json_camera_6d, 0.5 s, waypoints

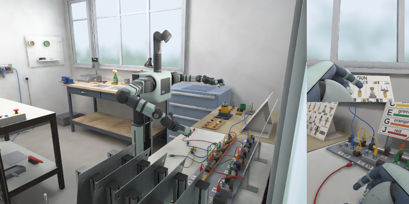R 211 205 1363, 24 55 80, 94 7 -33, 16, tips 12 19 104, 13 60 105, 5 36 63, -8 34 55. L 576 -140 1798, 5 63 -78, -87 40 27, 16, tips 13 -19 104, 13 -60 105, 5 -36 62, -8 -33 56. Base. Camera 632, -1 -97 -25
{"right": {"position": [0.211, 0.205, 1.363], "rotation": [0.240, -0.833, 0.499, 0.941, 0.072, -0.332], "gripper": 0.016, "thumb": [0.012, 0.019, 0.104], "index": [0.013, 0.060, 0.105], "middle": [0.005, 0.036, 0.063], "ring": [-0.008, 0.034, 0.055]}, "left": {"position": [0.576, -0.140, 1.798], "rotation": [-0.485, -0.667, -0.566, -0.873, 0.403, 0.273], "gripper": 0.016, "thumb": [0.013, -0.019, 0.104], "index": [0.013, -0.060, 0.105], "middle": [0.005, -0.036, 0.062], "ring": [-0.008, -0.033, 0.056]}, "base": [0.000, 0.000, 0.000]}

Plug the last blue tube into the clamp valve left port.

{"right": {"position": [0.209, 0.255, 1.373], "rotation": [0.240, -0.834, 0.497, 0.941, 0.073, -0.332], "gripper": 0.016, "thumb": [0.012, 0.019, 0.104], "index": [0.012, 0.060, 0.105], "middle": [0.005, 0.036, 0.063], "ring": [-0.009, 0.033, 0.055]}, "left": {"position": [0.576, -0.140, 1.797], "rotation": [-0.486, -0.665, -0.567, -0.873, 0.404, 0.274], "gripper": 0.016, "thumb": [0.013, -0.019, 0.104], "index": [0.013, -0.060, 0.105], "middle": [0.005, -0.037, 0.062], "ring": [-0.008, -0.033, 0.056]}, "base": [0.000, 0.000, 0.000]}
